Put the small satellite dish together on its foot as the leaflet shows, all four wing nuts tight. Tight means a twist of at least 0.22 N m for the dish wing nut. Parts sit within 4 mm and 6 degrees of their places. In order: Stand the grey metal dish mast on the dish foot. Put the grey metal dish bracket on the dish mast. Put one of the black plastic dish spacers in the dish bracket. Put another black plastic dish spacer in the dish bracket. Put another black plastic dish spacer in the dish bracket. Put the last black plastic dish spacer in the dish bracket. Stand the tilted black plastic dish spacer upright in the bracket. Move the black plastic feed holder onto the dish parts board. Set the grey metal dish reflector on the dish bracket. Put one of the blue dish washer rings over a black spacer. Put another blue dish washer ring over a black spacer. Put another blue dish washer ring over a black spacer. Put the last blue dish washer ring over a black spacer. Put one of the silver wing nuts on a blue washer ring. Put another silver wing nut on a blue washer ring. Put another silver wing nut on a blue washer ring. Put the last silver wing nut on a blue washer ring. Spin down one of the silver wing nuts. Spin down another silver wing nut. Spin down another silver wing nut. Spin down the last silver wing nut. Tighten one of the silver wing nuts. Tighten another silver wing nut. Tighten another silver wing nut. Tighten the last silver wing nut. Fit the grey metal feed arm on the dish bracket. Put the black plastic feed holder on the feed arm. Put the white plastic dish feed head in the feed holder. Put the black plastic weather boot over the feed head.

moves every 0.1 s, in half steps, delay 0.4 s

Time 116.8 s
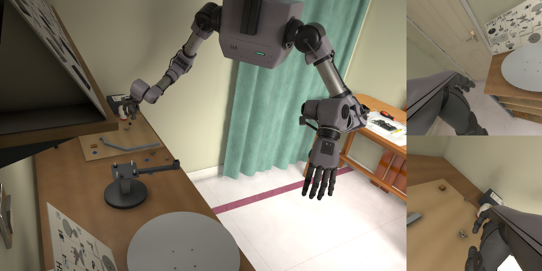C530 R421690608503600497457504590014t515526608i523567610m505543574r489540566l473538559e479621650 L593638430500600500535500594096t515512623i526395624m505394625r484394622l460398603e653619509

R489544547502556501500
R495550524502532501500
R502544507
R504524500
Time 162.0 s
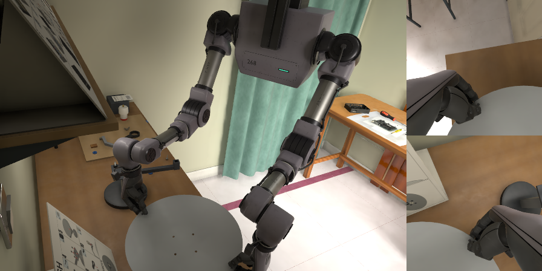C530 R466686438563566459444575536000t515540624i521554625m505552626r488542556l472539551e504628511 L538686390437566541445425536000t515458624i521445625m505447625r488458556l472460551e587627455

R480446490500506500500 L470446472500506500500
R487466495 L482466485
R492486499 L494484493t502485494i499510496r500499500l500499500
hold
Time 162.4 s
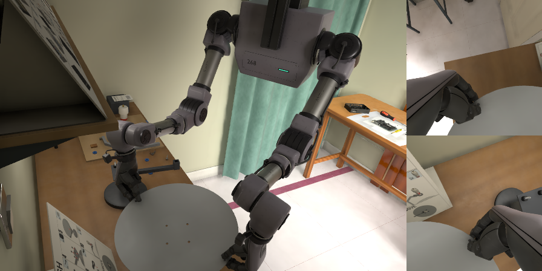C530 R461670435561566455447575539000t515541624i521554625m505552626r488542556l472539551e501626508 L531670384439566545447425539000t515458624i521445625m505447625r488458556l472460551e580618447

hold
hold
B499498501
B496492502
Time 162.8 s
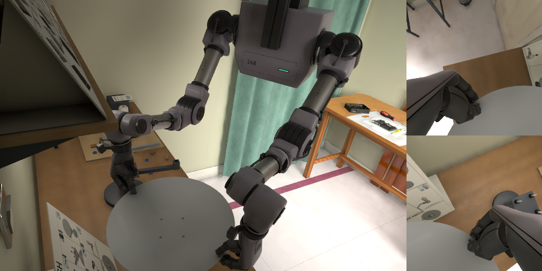C530 R459663434559566454448575540000t515541624i521554625m505552626r488542556l472539551e499624507 L526663380441566547448425540000t515458624i521445625m505447625r488458556l472460551e577611443

B493484505
L497500501 B490476507
B487468509
B484462511
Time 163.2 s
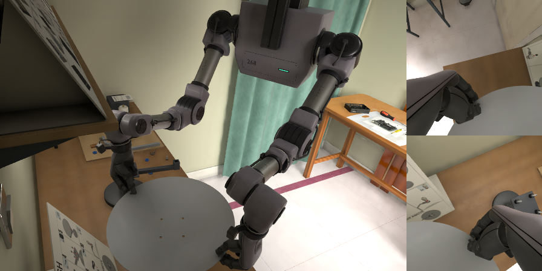C530 R459663434560566454448575540000t515541624i521554625m505552626r488542556l472539551e498624508 L526663381441566547448425540000t515458624i521445625m505447625r488457556l472459551e576611444

B481456514
Rt503515494i499492496m500490494r500501499l500501500 B479450516
B478447516
B476442517
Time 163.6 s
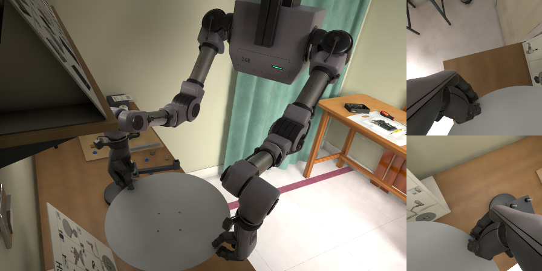C530 R455663440560566455447575539000t515541624i521554625m505552626r488542556l472539551e493624514 L523663388440566545447425539000t515458624i521445625m505447625r488457556l472459551e572611452

B474439518
B474437519
B473434520
B473434520
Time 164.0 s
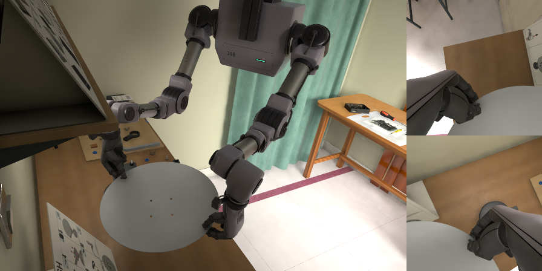C530 R444663455563566458445575536000t515541624i521554625m505551626r488543555l472540551e477624533 L516663407437566542445425536000t515458624i521445625m505447625r488457556l472459551e560611476

B473435520
B474437519
B474439519
B476443517
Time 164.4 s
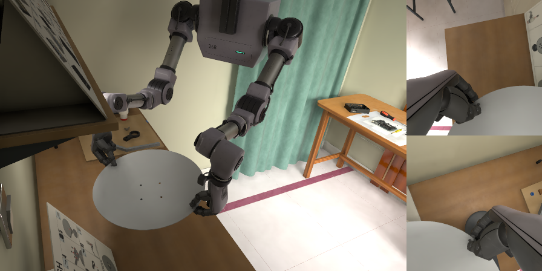C530 R431663472565566462443575533000t515541624i521554625m505551626r488543555l472540551e459623552 L505663428435566538443425533000t515458624i521445625m505447625r488457556l472459551e545611500

B477445517
B479450515
B481455513
B484462511
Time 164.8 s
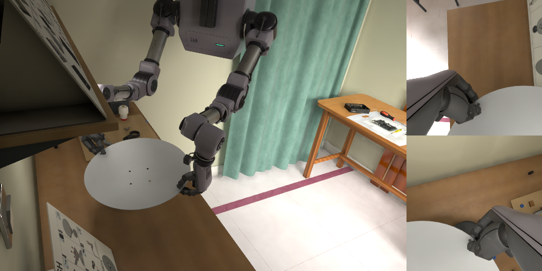C530 R419663486567566465441575530000t515541624i521554625m505551626r488543555l472540551e445624565 L495663446433565535442424530000t515458624i521445625m505447625r488457556l472459551e534611517

B487470510
Lt502486495i499511496 B490476508
B493483505
B496491502
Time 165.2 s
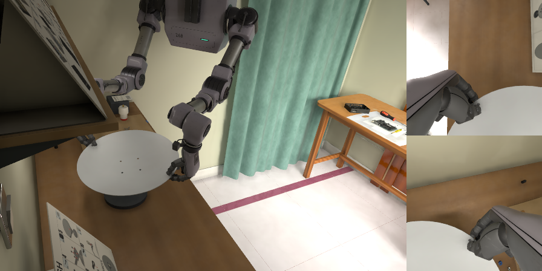C530 R408663498568566468440575527000t515541624i521554625m505551626r488543555l472540551e430624578 L485663462432566532440424527000t515458624i521445625m505447625r488457556l472459551e521611534

hold
hold
hold
hold
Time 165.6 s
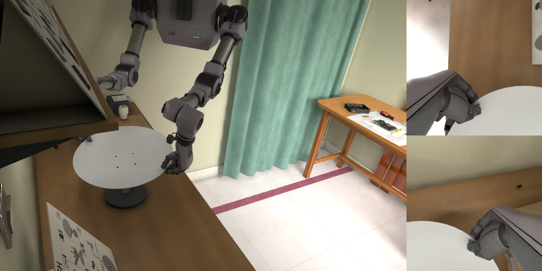C530 R402663504569566470440575526000t515541624i521554625m505551626r488543555l472540551e422624584 L480663469431566530440424526000t515459624i521445625m505447625r488457556l472459551e514611542

hold
hold
R500506500496500500500 L500504500496500500500
R500512500492500504500 L501510503492500504500
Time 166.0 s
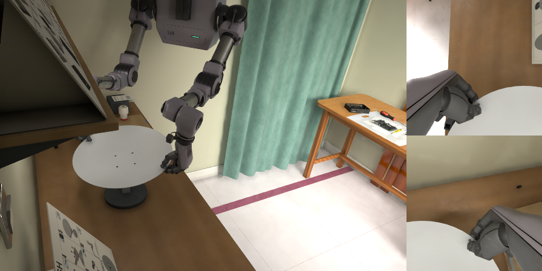C530 R401663504569566470440575526000t515541624i521554625m505551626r488543555l472540551e422624585 L480663469431566530440425526000t515459624i521445625m505447625r488457556l472459551e514611543

R500516500490498505500 L502514505490498505500
R501514498490498505500 L504514501490498505500
R498512499490500503500 L502510501490498503500
R498512499490500503500t501514495i499492497 L502508501490500503500
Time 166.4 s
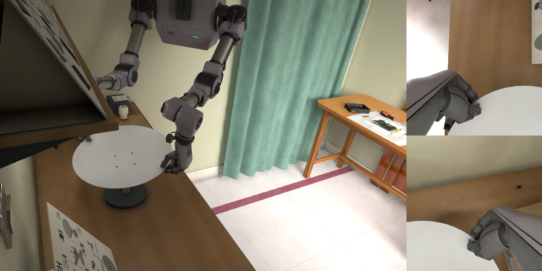C530 R401663504569565469439576525000t515541624i521554625m505551625r488543555l472540551e422624585 L480663469431566529440425527000t515459624i521445625m505447625r488457556l472459551e514612543

R497508501 L501506503
L500502500497500501500
hold
L501498498
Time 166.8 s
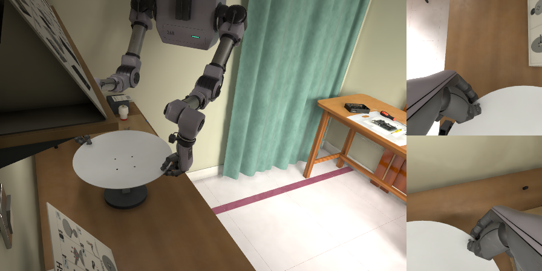C530 R401667504567565465437575518000t515541624i521554625m505551626r488543555l472540551e424627590 L481667470428566523442425532000t515459624i521445625m505447625r488457556l472459551e515618549

hold
hold
R499500497
R499502497497500501500 L501502496497498501500
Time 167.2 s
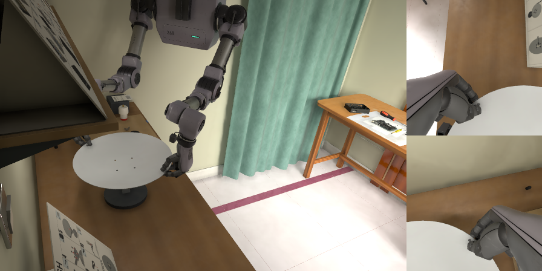C530 R401668504567565464436575517000t515541624i521554625m505551626r488543555l472540551e424628590 L481667470428565522443425533000t515458624i521445625m505447625r488457556l472459551e515619549

R499502497 L501504496
R498504499 L502504501498500499500
R499504497 L502502501
R496504499 L501504498
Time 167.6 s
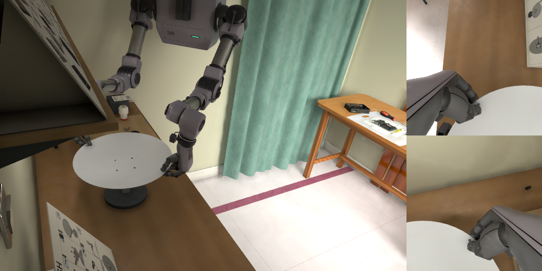C530 R401668504567565464436575517000t515541624i521554625m505551626r488543555l472540551e424628590 L481667470428565522443425533000t515458624i521445625m505447625r488457556l472459551e515619549

R498504499 L501506498
R498504499 L501506498
R498506499 L501506498
R498508499 L501508498
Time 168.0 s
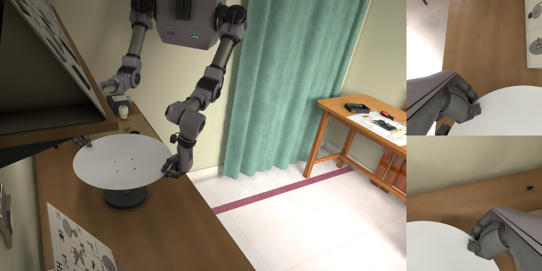C530 R401669504567565463436575516000t515541624i521554625m505551626r488543555l472540551e424628590 L481669470428566521443426534000t515458624i521445626m505447625r488457556l472459551e516619550

R498508499 L501508498
R500506500 L501506498t501486495i499512495m500506497
R500504500 L501504498
R500502500 L501502498
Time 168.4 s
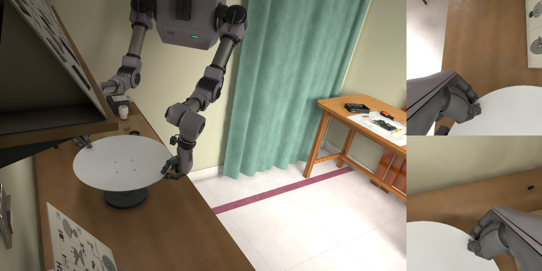C530 R401671504567565463436575516000t515541624i521554625m505551626r488543555l472540551e424628591 L481670470428566521443426534000t515459624i521445625m505447625r488457556l472459551e516619550

hold
R500502500t501511496i499490496m500493496 Li499511495
Rt501512495i499493497m500494497 Lt501488495i499508497m500505497
Lt501486494
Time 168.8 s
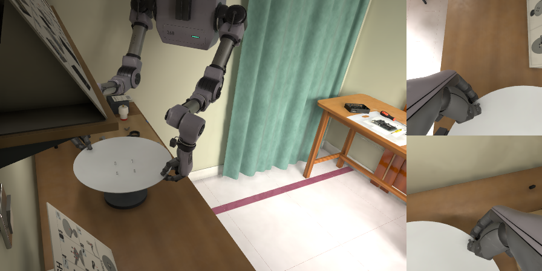C530 R401672504567565463436575516000t515542624i521554625m505550625r488543555l472540551e424628591 L481672470428566521443426534000t515459624i521445625m505447625r488457556l472459551e516619550

R505504498500500500500t501513495
Rm500493496 Li499509497
Rt500511496 Lt501488495m500506497
Rt500511495 L497506501t501488495
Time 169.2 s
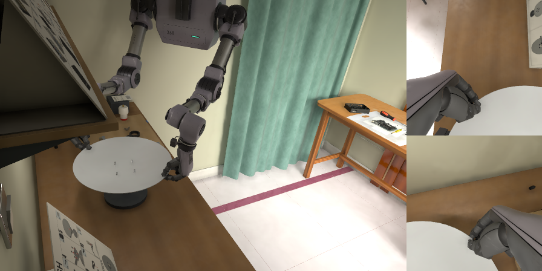C530 R401672504566565463436575516000t516544623i521554625m505549624r488543555l472540551e424628591 L481672470428566521442426534000t516456623i521447625m505450624r488457556l472459551e516619550

Rm500493496
hold
Rt500511496
Li499509496
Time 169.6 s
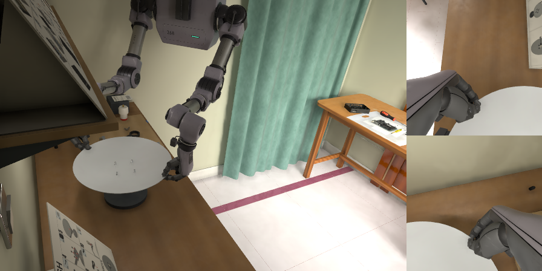C530 R401672504566565463435575515000t517545622i521554625m505549625r488543555l472540551e424628591 L481672470428566521442426534000t516454622i521446626m505449624r488457556l472459551e516619550

hold
R508508496
hold
hold
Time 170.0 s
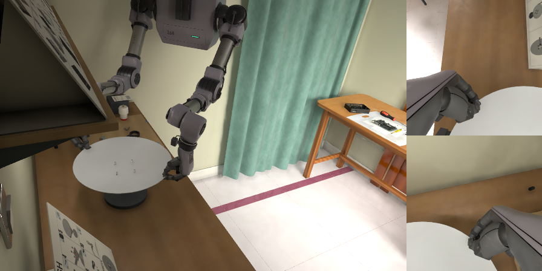C530 R400671504566565463435575515000t517546621i521555625m505550625r488543555l472540551e424628591 L481671469427566520443426535000t516454622i521445626m505448625r488457556l472459551e516620550

hold
hold
Ri499491497
hold
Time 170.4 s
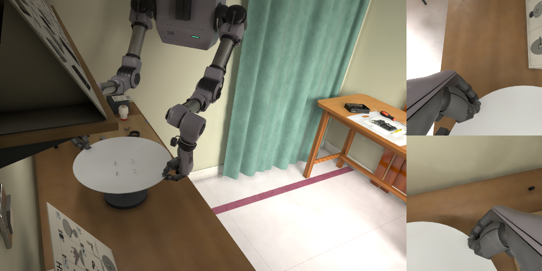C530 R400671504566565463435575515000t517546622i521554625m505550626r488543555l472540551e424628591 L481671470427566521443426535000t516454622i521446625m505449624r488457556l472459551e516620550

hold
Ri499492497 Lm500506497
hold
hold
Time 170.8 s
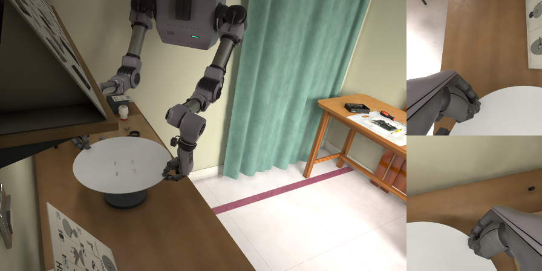C530 R400671504566565463435575515000t517546622i521555625m505550625r488543555l472540551e424628591 L481671470427566520443426535000t516454622i521445626m505448625r488457556l472459551e516620550

hold
Li499512496m500505497
Li499509497
Lm500507496
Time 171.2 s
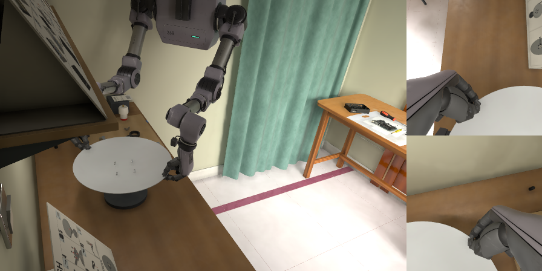C530 R401671504566565463435575515000t517546622i521554625m505550626r488543555l472540551e424628591 L481671470427566521443426535000t516454622i521445626m505448625r488457556l472459551e516620550

Lm500506496
hold
Li499509496
hold
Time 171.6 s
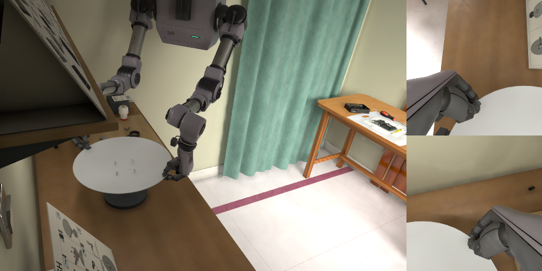C530 R401672504566565463435575515000t517546622i521554625m505550625r488543555l472540551e424628591 L481672470427566521443426535000t516454622i521446626m505448625r488457556l472459551e516619550

hold
Lm500507497
hold
hold
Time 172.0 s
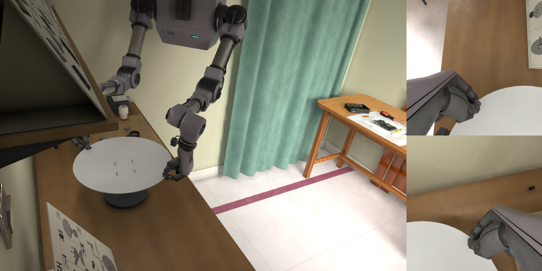C530 R401671504566565463435575515000t517546622i521554625m505550626r488543555l472540551e424628591 L481671470427566521443426535000t516453622i521445626m505448624r488457556l472459551e516620550

hold
hold
hold
Rm500493496
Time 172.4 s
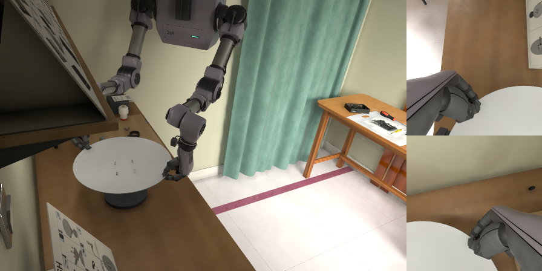C530 R401672504566565463435575515000t518546622i521554625m505550625r488543555l472540551e424628591 L481671470427566521443426535000t516453622i521446625m505448625r488457556l472459551e516620550

hold
hold
hold
Rm500492495
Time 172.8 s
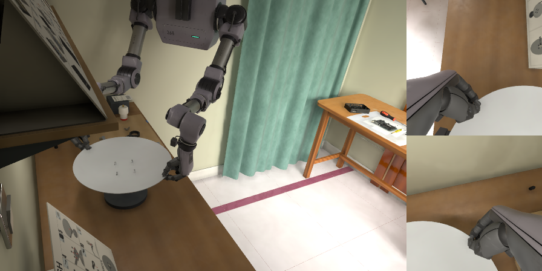C530 R401672504566565463435575515000t517546622i521555626m505550625r488543555l472540551e424628591 L481672470427566521443426535000t516454622i521445626m505449625r488457556l472459551e516620550

hold
hold
hold
hold
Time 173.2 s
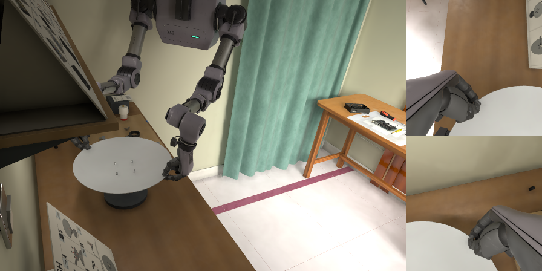C530 R401672504566565463435575515000t517546622i521554625m505550625r488543555l472540551e424628591 L481672470428566521443426535000t516454622i521446625m505449625r488457556l472459551e516619550

hold
hold
hold
hold
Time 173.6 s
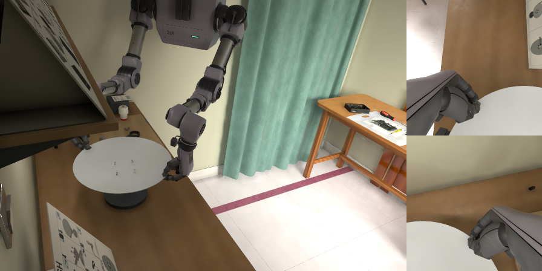C530 R401672504566565463435575515000t518546622i521556626m505550625r488543555l472540551e424628591 L481672470428566521443426535000t516454622i521444626m505449625r488457556l472459551e516620550

hold
hold
Ri499490496
Ri499492497
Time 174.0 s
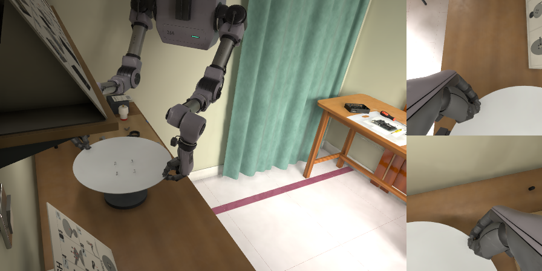C530 R400672504566565463435575515000t517546622i521554625m505550625r488543555l472540551e424628591 L481671470428566521443426535000t516453622i521446625m505449625r488457556l472459551e516620550

hold
hold
hold
hold
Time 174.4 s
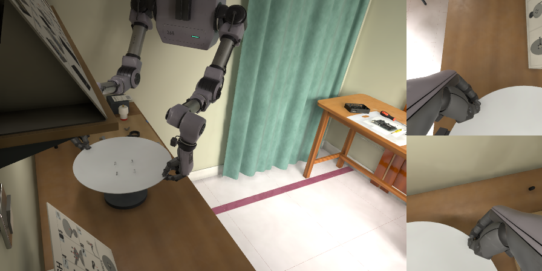C530 R401672504566565463435575515000t517546622i521554625m505550625r488543555l472540551e424628591 L481671470428566521443426535000t516453622i521446625m505449625r488457556l472459551e516620550

hold
hold
hold
hold
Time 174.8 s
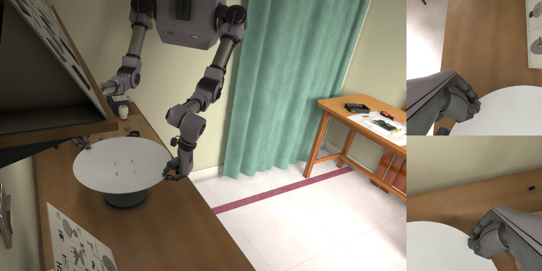C530 R401671504566565463435575515000t517546622i521554625m505550625r488543555l472540551e424628591 L481671470427566521443426535000t516453622i521445626m505449625r488457556l472459551e516620550

R500498500500500500500 L502498501500500500500
hold
Lm500507496
hold
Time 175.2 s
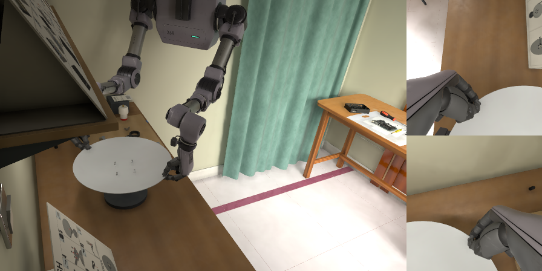C530 R401672504566565463435575515000t517546622i521555626m505550625r488543555l472540551e424628591 L481671470427566521443426535000t516453622i521444626m505448625r488457556l472459551e516620550

Ri499493497
L498502499
R500500500 L500498500
L500500500
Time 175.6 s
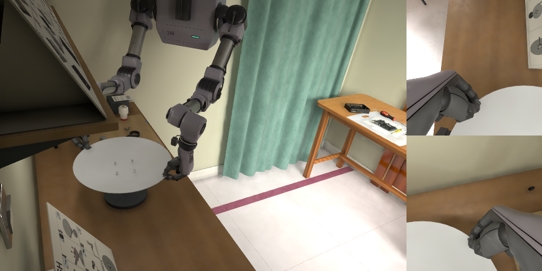C530 R400671504566565463435575515000t517547622i521554625m505551625r488543555l472540551e424628591 L482671470427566520443426535000t516452622i521445626m505448625r488457556l472459551e516620551

hold
hold
hold
hold
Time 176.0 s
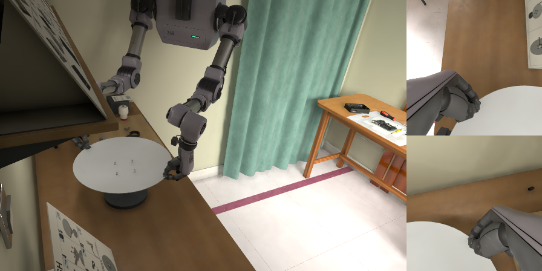C530 R400671504566565463435575515000t517547622i521555625m505551626r488543555l472540551e424628591 L482671470427566521443426535000t516452622i521444626m505448625r488457556l472459551e517620551

hold
Rt500505498i499493497m500493496r500500501 Lt501494497i499508496m500506496l500501501
Rt499496501i500500499m500501498r500498505l500499503 Lt500504500i500501498m500498498r500502504l500502503
Rt498484503i501508500m500511500r500500507l501497506 Lt499516503i501493500m500490500r500503507l501503506
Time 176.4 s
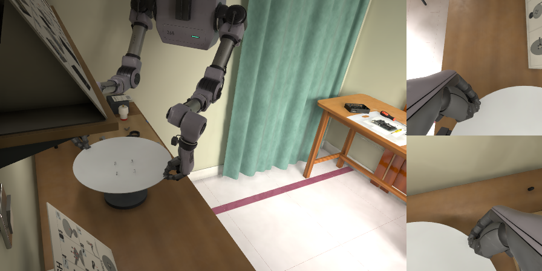C530 R400671504566565463435575515000t517548621i521555626m505552626r488543555l472540551e424628591 L482671470427566521443426535000t516451621i521444626m505447625r488457556l472459551e517620551

Rt498480503i501511500m500514500r500498508l500499505 Lt499520503i501490500m500488501r500501506l500501505
Rm500512500r500498506l500499505 Lt499516502i501492500m500490501r500501506l500501505
Rm500505500r500498504l500500504 Ll500500504
Lm500499500
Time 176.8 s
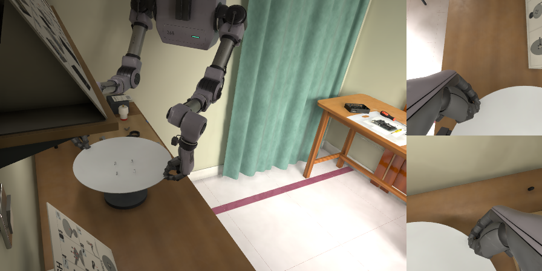C530 R400671504566565463435575515000t517543622i521558625m505555625r488542560l473539554e424628591 L482671470428566521443426535000t516456622i521442625m505443624r488459560l473462554e517620551

Rl500500501 Lr500500501l500500501
R495496502 L506496496
R484490509 L515488493502500501500
R478486513 L524482492
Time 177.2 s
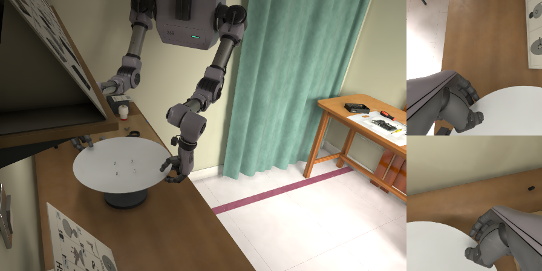C530 R401671504566565463435575515023t515528624i522566625m505566625r489540566l473538559e424628591 L482671470427566521443426535022t515472624i522434625m505434625r489460565l473462559e516620551

R479482511 L526480493
R484484509501500498500 L521484495
hold
hold
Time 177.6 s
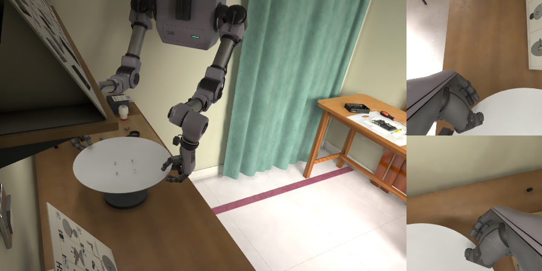C530 R398670505566565463435575515023t515527624i522566625m505566625r489540566l473538560e423629592 L484669469427565521443425534023t515472624i522434625m505434625r489460566l473462560e517620550

hold
Rt500499500i500502501
Rt500491502i501512503m500492494
Rt500477502i502525502m500479476
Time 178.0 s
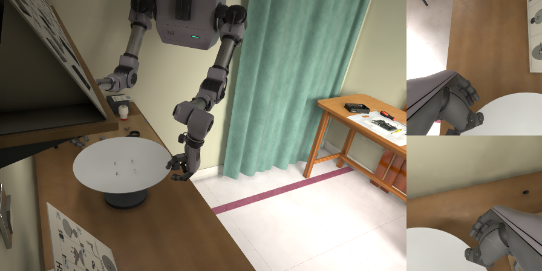C530 R396667507567565463436575515023t515527624i522566625m505566625r489540566l473538560e420629593 L487667468427565521443425534023t515472624i522434625m505434625r489460566l473462560e520620549

Rt500467500i503532499m500478459
Rt500470497i502527497m500488463
Rm500499476
Rm500500489
Rm500500495
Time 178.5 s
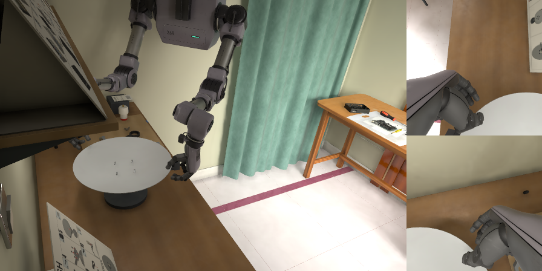C530 R396667507567564463436575515039t515513627i524584628m505550609r489540566l473538560e420629593 L487667468427565521443425534023t515472624i522434625m505434625r489460566l473462560e520620549

Rm500500497
L516492504493506495500
L542480514483518489500
L569468522472528483500
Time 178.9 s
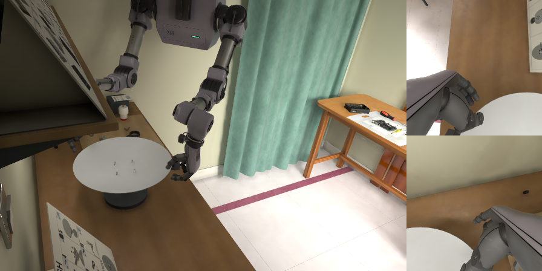C530 R396667507567564463436575515070t515489623i526605625m505543576r489540566l473538560e420629593 L487667468427565521443425534023t515472624i522434625m505434625r489460566l473462560e520620549

L591460526463538478500
L600456529462544477500
L603454532462548475500
L601456534465548474500
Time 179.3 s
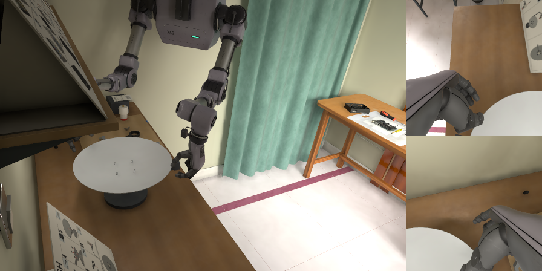C530 R396667507567564463436575515071t515488623i526605625m505544574r489540566l473538560e420629593 L493664470433571521443432546023t515472624i522434625m505434625r489460566l473462560e522622551

L601456534466550472500
L603452534468552471500
L604452535473552470500
L601452534477550470500
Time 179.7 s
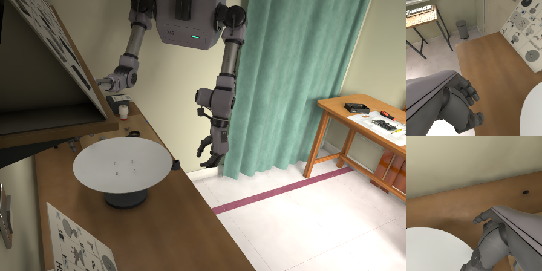C530 R396667507567564463436575515071t515488623i526605625m505544574r489540566l473538560e420629593 L516655476453587517453460579023t515472624i522434625m505434625r489460566l473462560e534632562

L596454534480550469500
L577464529484542475500
L558474522489532479500
L534484513494518487500
